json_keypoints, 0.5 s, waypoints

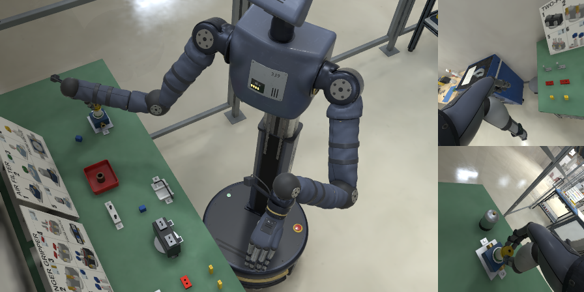R 225 -659 113, 1 -1 -100, -100 6 -1, 17, tips 14 29 124, 24 61 125, 5 62 125, -10 43 56, -22 42 51. L 555 199 304, 0 0 -100, -100 0 0, 96, tips 15 12 123, 21 -106 124, 4 -106 125, -13 -107 122, -28 -104 102. Base. Camera 1194 387 1658, -53 -27 -80, -48 88 2
{"right": {"points": [224.1, -657.4, 233.2, 243.8, -659.8, 113.4, 206.7, -657.4, 113.1], "thumb": [14.1, 29.1, 123.9], "index": [23.7, 60.8, 125.4], "middle": [4.9, 61.8, 124.8], "ring": [-10.2, 42.8, 56.1], "little": [-22.0, 42.0, 51.1]}, "left": {"points": [554.9, 199.3, 423.9, 496.8, 199.3, 304.0, 612.8, 199.3, 303.9], "thumb": [15.0, 12.0, 123.1], "index": [21.1, -105.7, 124.2], "middle": [4.0, -106.2, 125.3], "ring": [-12.6, -106.9, 121.5], "little": [-28.2, -104.4, 102.2]}, "base": [0.0, 0.0, 0.000]}

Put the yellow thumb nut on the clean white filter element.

{"right": {"points": [224.0, -655.2, 230.4, 229.3, -665.5, 110.5, 219.4, -645.3, 110.4], "thumb": [18.1, 59.9, 111.3], "index": [20.7, 44.2, 118.9], "middle": [5.5, 48.6, 119.0], "ring": [-10.5, 42.3, 55.9], "little": [-21.2, 41.0, 51.0]}, "left": {"points": [553.7, 199.3, 424.5, 495.6, 199.4, 304.6, 611.6, 199.4, 304.5]}, "base": [0.0, -0.2, 0.000]}
